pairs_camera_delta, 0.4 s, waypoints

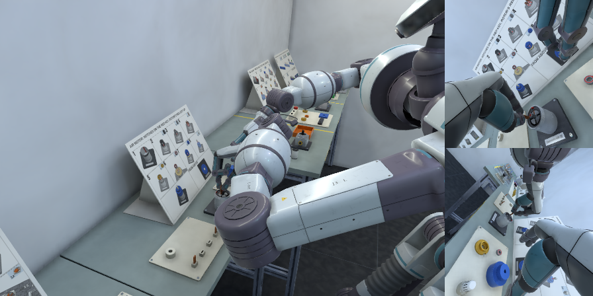R 78 19 1264, -44 76 47, -55 19 -81, 119, tips 21 -14 152, 30 130 154, 6 130 154. L -1 121 1074, -27 96 11, 94 29 -16, 0, tips 21 -48 153, 25 -67 155, 9 -56 79. Camera 684, 2 -90 -44

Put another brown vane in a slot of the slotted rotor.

R: position x=+0 y=+0 z=+0 thumb thumb_x=+0 thumb_y=+0 thumb_z=+0 index index_x=+0 index_y=+0 index_z=+0 middle middle_x=+0 middle_y=+0 middle_z=+0 | L: position x=+0 y=+9 z=+4 thumb thumb_x=+1 thumb_y=-7 thumb_z=-2 index index_x=+1 index_y=+7 index_z=-2 middle middle_x=+0 middle_y=+0 middle_z=+0
